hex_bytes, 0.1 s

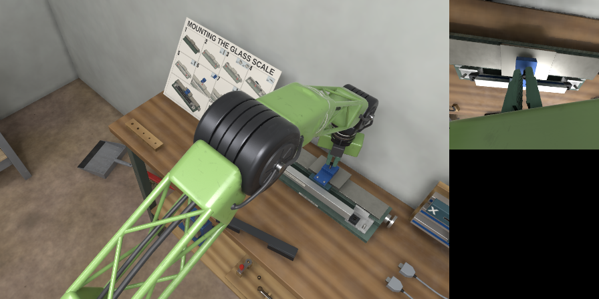R 320 882 645, 0 100 0, 93 0 -38, 8. Base. Camera 1851, 0 78 62, 100 0 0

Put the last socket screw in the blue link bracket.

80280181B800800800FFF800800800
